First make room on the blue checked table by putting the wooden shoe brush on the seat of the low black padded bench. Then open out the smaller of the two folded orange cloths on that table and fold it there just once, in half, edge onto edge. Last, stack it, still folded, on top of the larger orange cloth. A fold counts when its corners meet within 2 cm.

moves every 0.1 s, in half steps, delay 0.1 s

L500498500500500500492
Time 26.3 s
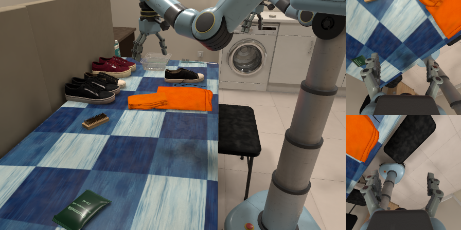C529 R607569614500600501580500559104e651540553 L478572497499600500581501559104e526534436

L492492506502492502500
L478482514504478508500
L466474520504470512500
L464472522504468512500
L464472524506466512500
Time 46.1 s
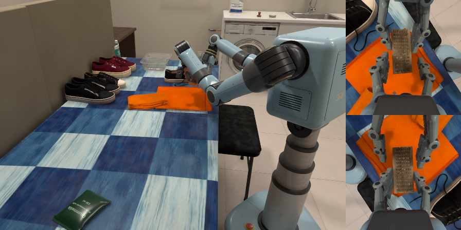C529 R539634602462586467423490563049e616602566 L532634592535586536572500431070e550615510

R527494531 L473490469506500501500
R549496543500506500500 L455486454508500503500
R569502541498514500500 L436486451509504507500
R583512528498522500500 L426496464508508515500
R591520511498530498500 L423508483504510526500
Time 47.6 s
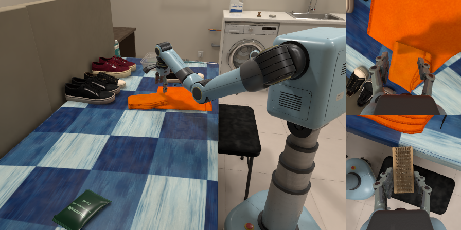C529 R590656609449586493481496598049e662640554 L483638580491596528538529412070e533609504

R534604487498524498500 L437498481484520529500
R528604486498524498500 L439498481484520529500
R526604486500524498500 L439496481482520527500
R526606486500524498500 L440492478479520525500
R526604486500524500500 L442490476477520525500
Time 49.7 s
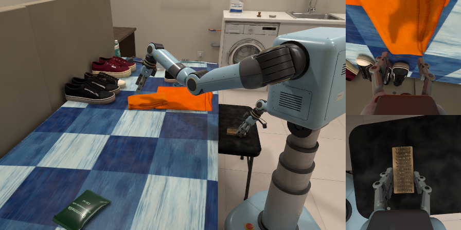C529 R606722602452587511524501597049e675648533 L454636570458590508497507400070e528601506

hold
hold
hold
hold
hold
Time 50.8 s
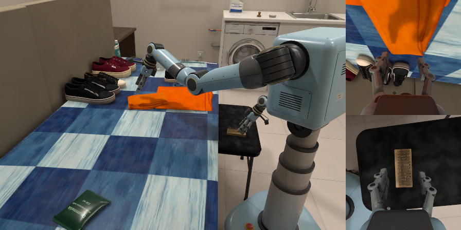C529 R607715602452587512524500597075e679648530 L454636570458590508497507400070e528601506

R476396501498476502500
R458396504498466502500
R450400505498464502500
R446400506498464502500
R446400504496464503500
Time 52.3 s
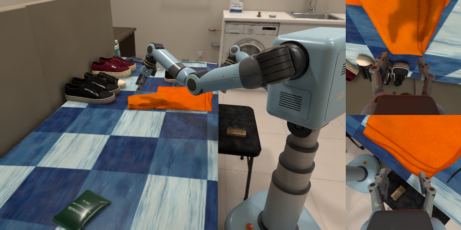C529 R562646597458585468444504583075e634628557 L454636570458590508497507400070e528601506

R400478462498480498500
R402480462500480498500
R410482466500482498500
R427486472500486498500
R455492484
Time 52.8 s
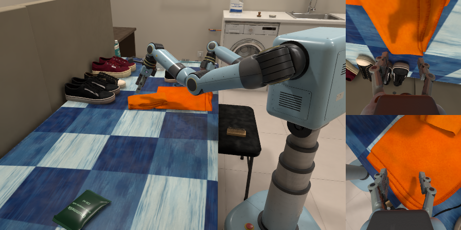C529 R536641588468585459430508571075e614608559 L454636570458590508497507400070e528601506

R481496495500498502500
hold
hold
hold
R500522500 L495518505498500500494
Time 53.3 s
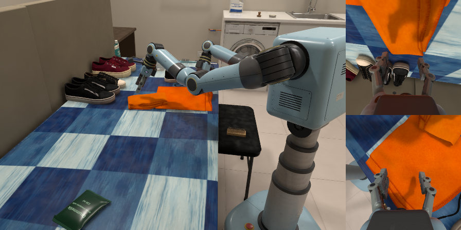C529 R532640587469585458428508569075e611602560 L454636570458590508497507400070e528601506

R502542498 L491538509
R502550498 L490550512
R500542500 L491548509
R500536500 L493540507
R502532500 L499536504
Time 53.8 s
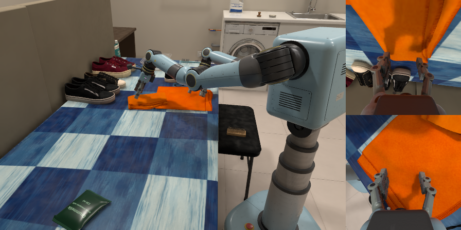C529 R532650587469585458428508569075e612603560 L452647572458591507497506400064e527597507

R502520500 L500532502
L502530500
L500520500
hold
hold
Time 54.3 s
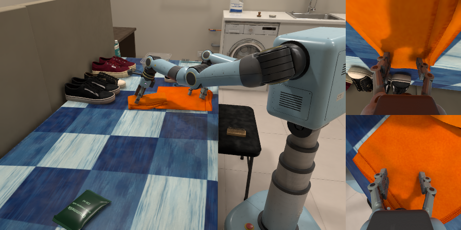C529 R532653587468585458428507569075e612603560 L452653573458590507497507400064e527595508

hold
L486506476499496496500
L471506454499492492500
L461508439499488490500
L460506435498488488500
L462506431498488488500
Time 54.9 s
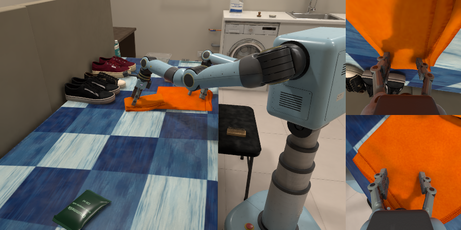C529 R532653587468585458428507569075e612603560 L447653566461592506502507400064e523596504

L463508429498486488500
L469508426498482486500
L473508425498478484500
L479508424499474482500
L483506424499474482500
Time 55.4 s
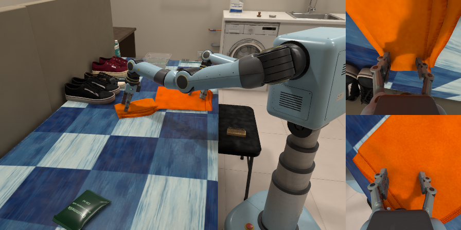C529 R532653587468585458428507569075e612603560 L439653550471596501515506401064e515595496

L487506425499474482500
L488506433500478484500
L494506456501486490500
hold
L501506496498498498500
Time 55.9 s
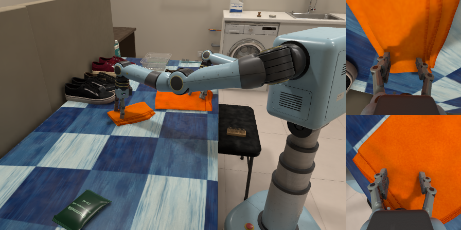C529 R532653587468585458428507569075e612603560 L435654532485599498537503407064e509594488

hold
hold
R502478498498500498500 L510506472501492494500
R505450503495502497500 L520506445503482490500
R523434521498508498500 L529508419504474487500
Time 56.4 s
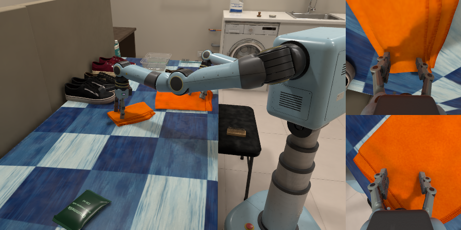C529 R532653587468585458428507569075e612603560 L435654531486599497538503408064e509595487

R550438541502516498500 L537508410504470485500
R573460558504522497500 L545508407504470483500
R583478569506524497500 L552508410502470486500
R587488572508526497500 L556508413501472490500
R590488574510526499500 L563508416499474494500
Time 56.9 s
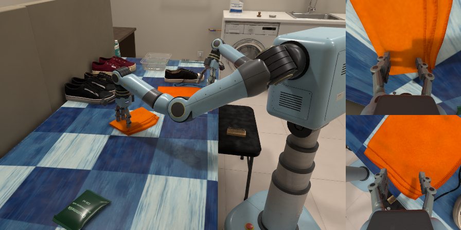C529 R546639598464586465440507580075e619611562 L445654509497600501562502422064e510613462

R590488574510526499500 L569508419497474494500
R587488572510526497500 L572508423497474494500
R585488573510526497500 L574508425497476496500
R585488571510524497500 L574508427497478496500
R574488562508522499500 L579506430497480494500
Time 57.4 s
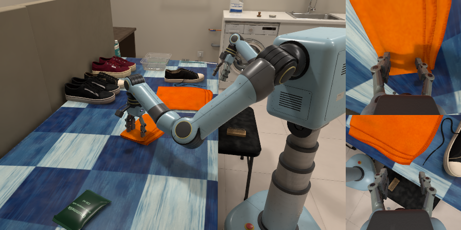C529 R569635617458589482461500592075e635619569 L462654489497600500578503438064e513616429

R557490548506518499500 L579506434497482494500
R532496528504510497500 L572506441495486497500
R511498508 L563506448494488499500
L560504453490490501500
L564504452481492507500
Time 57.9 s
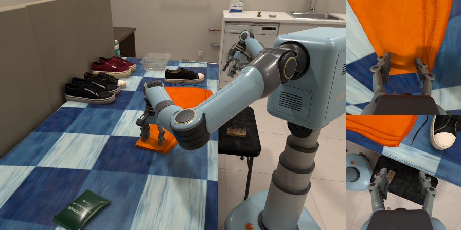C529 R582633628458590491473497596075e645620575 L481654474495600498587503450063e511590401

R500500500 L568502450471494512500
L571500445470494516500
L574502437472496518500
L575500431472498516500e507500491
R500500500 L573500431474500514500
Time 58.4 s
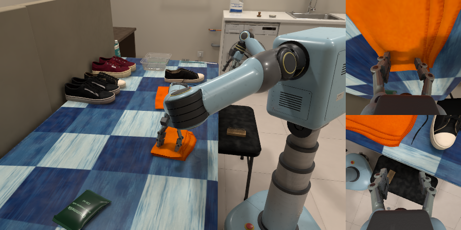C529 R581633628458590491473497596075e645620575 L498653462482596477589506454063e508575399

L562502437479502511500e510512488
L545502449485504506500e503494493
L524502470e500496498
Le502504498
hold
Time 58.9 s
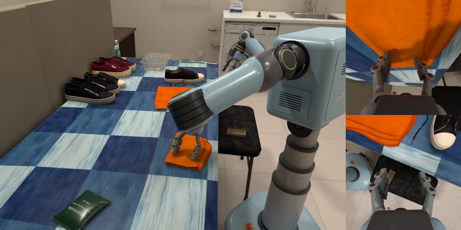C529 R581633628458590491473497596075e645620575 L511653450472589465587509452063e510576397

L501504494498500498500
hold
hold
L499504496498488498500
L499504496498478498500
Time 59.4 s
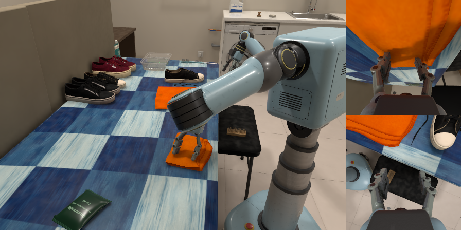C529 R581633628458590491473497596075e645620575 L511653450472589464587508452063e510576397

L501506496500484498497
L499506496498494498509
hold
hold
L499504494500500500500
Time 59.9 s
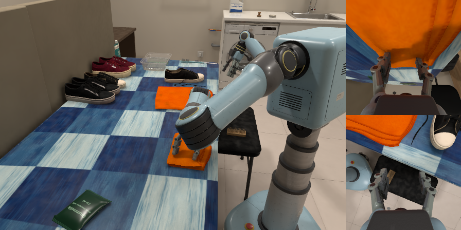C529 R582633628458590491473497596075e645620575 L511653450477589461592507461063e515588394

hold
hold
hold
hold
L500504498
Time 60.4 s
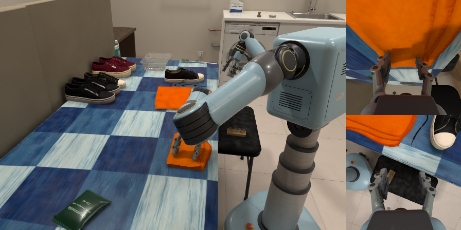C529 R582633628458590491473497596075e645620575 L511653449476589461592508461063e514585395

R500490498e500492500 L500496498e508508497
R500474498e502478498 L499484496e511496494
R500458500502500502500e502460498 L499466496500500500500e513484492
R500450500e502450498 L502452498e509468495
R500446500e500446500 L502444500e500452498
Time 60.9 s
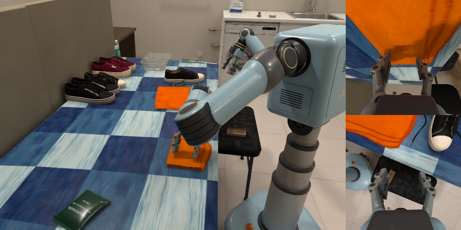C529 R581630628458590491473496596075e645616574 L511650449477589461592507461064e515584394

R500448500e498448500 L500448500e502458498
R500456500e500452498 L500454498e511476494
R502460500e502454498 L500458498e519492493
R502458500e502454498 L500458498e518488495
R502458500e502454498 L502458498e516482496
